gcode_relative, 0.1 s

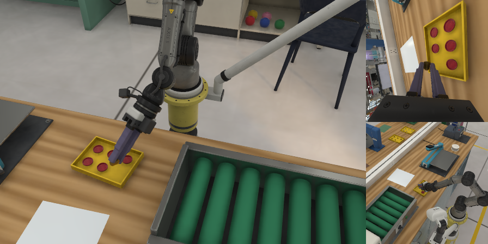R 389 -66 51, 66 -35 -66, -60 28 -75, 17. Camera 857 253 698, -69 -20 -69, -28 96 -1

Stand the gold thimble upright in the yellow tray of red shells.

G91 G1 X0.0 Y0.1 Z0.0 A7.1 B-3.4 C-7.7 S14.0
